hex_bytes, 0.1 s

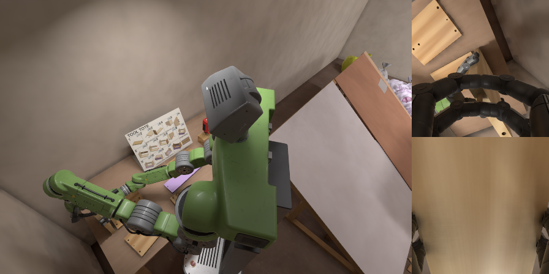R -516 974 376, -69 -3 -72, 72 0 -69, 126, tips 18 -76 144, 18 76 144, -18 76 145, -18 -76 144. L -477 861 332, -2 100 1, -96 -1 -28, 0, tips 18 5 129, 18 -5 130, -18 -5 128, -18 5 129. Base. Camera 1158, 3 74 68, 100 -3 0

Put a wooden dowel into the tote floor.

8008008008008008000A2800800800800800800800800800800800800801800845800800800FFF800800800800800800800800800800800800800800800
